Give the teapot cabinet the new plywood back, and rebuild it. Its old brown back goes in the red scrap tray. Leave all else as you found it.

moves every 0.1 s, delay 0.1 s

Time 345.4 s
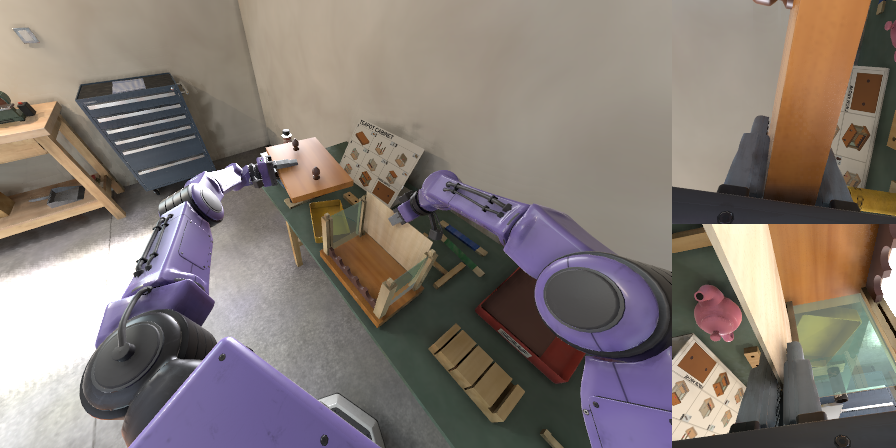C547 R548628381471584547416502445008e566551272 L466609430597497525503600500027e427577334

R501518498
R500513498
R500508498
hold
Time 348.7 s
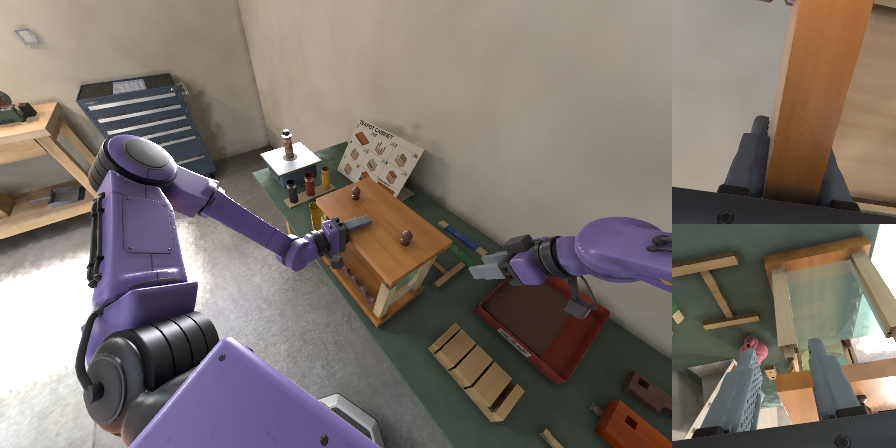C547 R585609327471583548416502445040e597517226 L522612361591497541503600500027e419550328

L500510499
L500509498
L500507497
L500504498
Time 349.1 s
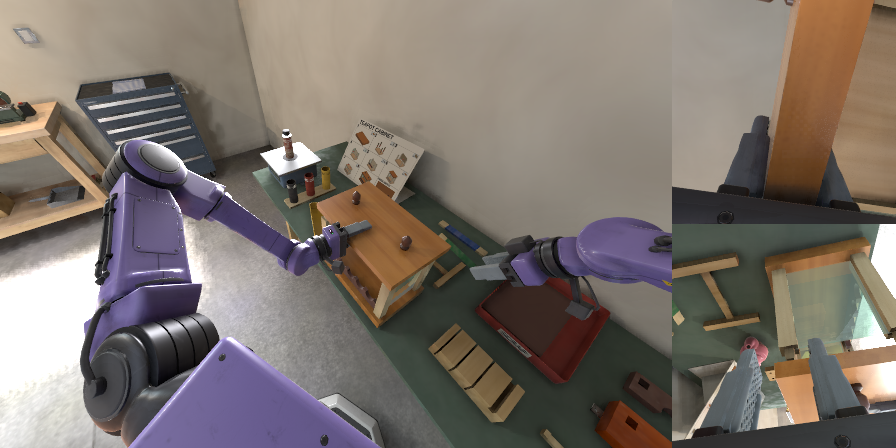C547 R585609327471583547416502445040e597517225 L523617361591497541503600500027e422553330

hold
hold
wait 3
L499498500501499498500
L499499500
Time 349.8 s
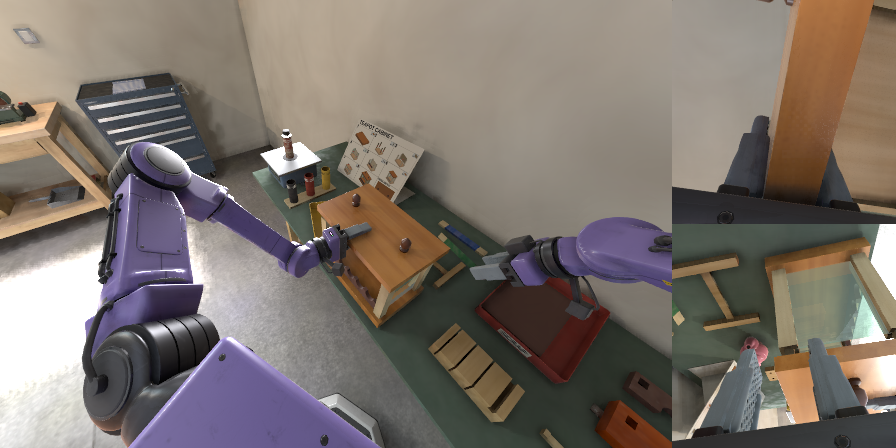C547 R585609327471583547416502445040e597517226 L523618361591497541503600500027e422554330

L499500501501498499500
L500500500
L500500500501499499500
Le505499502
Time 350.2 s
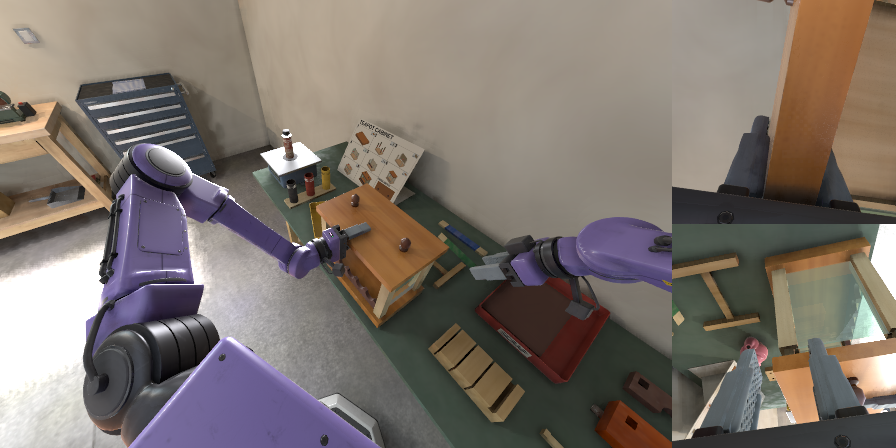C547 R585609327471583547416502445040e597517225 L523618361590497543503600500027e422554331

hold
L500498499
hold
hold
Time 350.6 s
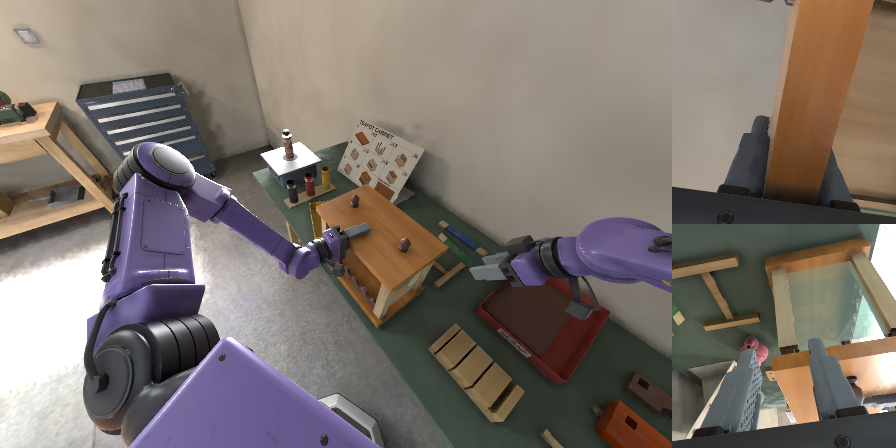C547 R585609327471583547416502445040e597517226 L523619361590497543503600501027e423554331

L500500499
L500502499
L500504500500499499500
L501504500
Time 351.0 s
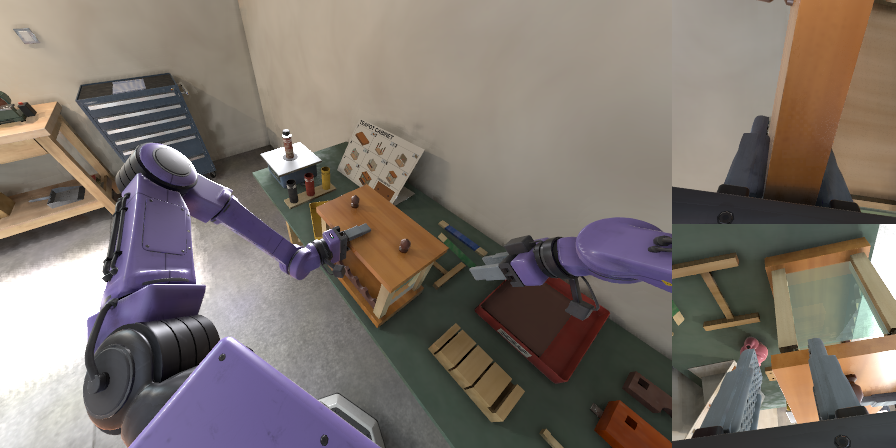C547 R585609327471583547416502445040e597517226 L523620361590497543503600501027e424554332

L501504500
L500504499
hold
L500500500
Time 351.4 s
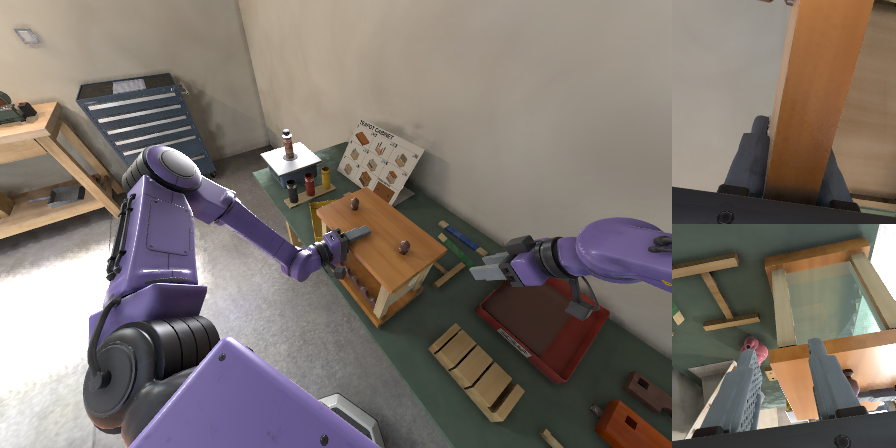C547 R585609327471583547416502445040e597517226 L523622362590498544503600500027e425556332

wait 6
L500498500
hold
hold
L500501500
L501503499
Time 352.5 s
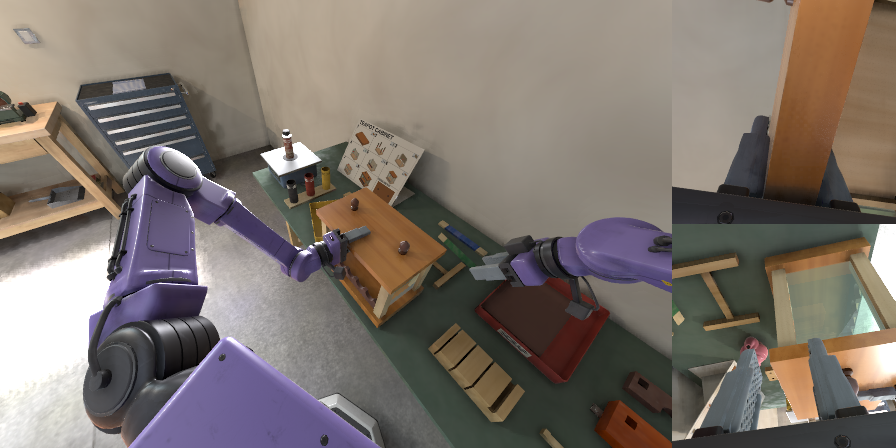C547 R585609327471583547416502445040e597517226 L523622362590498544503600500027e425556332

L501504499
L501502499
hold
L500500499
